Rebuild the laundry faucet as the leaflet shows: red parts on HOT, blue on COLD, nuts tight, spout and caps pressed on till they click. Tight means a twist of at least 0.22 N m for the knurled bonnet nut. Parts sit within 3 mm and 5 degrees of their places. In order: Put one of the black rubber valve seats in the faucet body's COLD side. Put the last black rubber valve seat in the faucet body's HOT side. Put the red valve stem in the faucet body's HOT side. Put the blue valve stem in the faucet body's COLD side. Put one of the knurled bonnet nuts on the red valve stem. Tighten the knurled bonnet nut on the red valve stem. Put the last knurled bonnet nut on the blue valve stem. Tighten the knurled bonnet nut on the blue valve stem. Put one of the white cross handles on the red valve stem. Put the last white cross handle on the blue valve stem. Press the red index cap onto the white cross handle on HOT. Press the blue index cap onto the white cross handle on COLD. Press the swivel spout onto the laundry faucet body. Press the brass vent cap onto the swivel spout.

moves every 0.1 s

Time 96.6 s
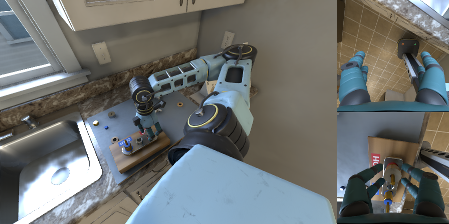C547 R479612331500600499568499426037t519473631i519526631m481527631r481473631e552544350 L397553197501600500545499589112t519566631i519434631m481434631r481566631e439512133 E437547

R501500499500425501500
R501499499500425501500
R501499499500425500500
R501499499500425500500
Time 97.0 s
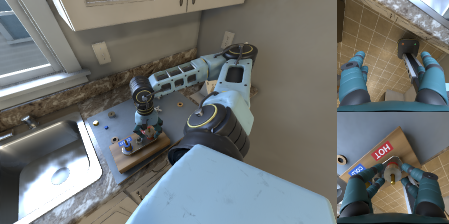C547 R480612331500600499600500509037t519473631i519526631m481527631r481473631e552543350 L397553197501600500545499589112t519566631i519434631m481434631r481566631e439512133 E437547

R500500500500425500500
R500500500500425501500
R500499500500425501500
R501499500500425501500e501503500
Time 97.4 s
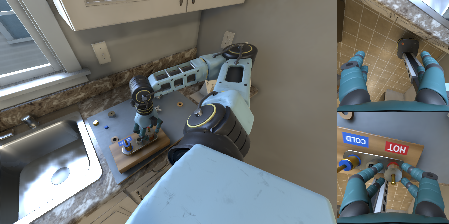C547 R480612332501600499562500578037t519473631i519526631m481527631r481473631e552543350 L397553197501600500545499589112t519566631i519434631m481434631r481566631e439512133 E437547

R501499500500425500500
R501499500500425500500
R501500500500425500500
R501500500500425501500
